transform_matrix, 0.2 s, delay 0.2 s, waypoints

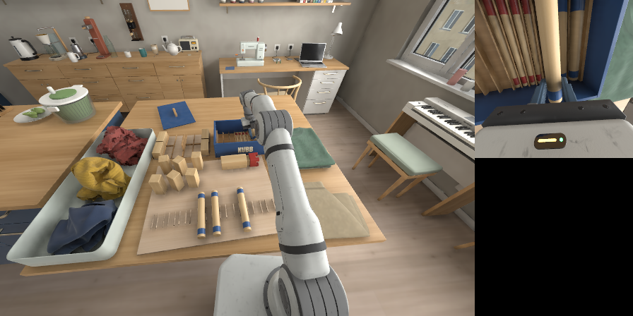R 763 92 945, -4 -22 -97, 16 -96 21, 29. Base. Head 3 46. Camera 5 154 1542, 70 3 -72, 5 -100 0
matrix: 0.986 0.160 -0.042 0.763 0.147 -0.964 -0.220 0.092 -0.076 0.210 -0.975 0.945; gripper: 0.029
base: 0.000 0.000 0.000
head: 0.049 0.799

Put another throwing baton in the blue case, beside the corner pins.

matrix: 0.986 0.161 -0.038 0.764 0.149 -0.964 -0.218 0.093 -0.072 0.210 -0.975 0.895; gripper: 0.000
base: -0.001 0.000 0.000
head: 0.048 0.799
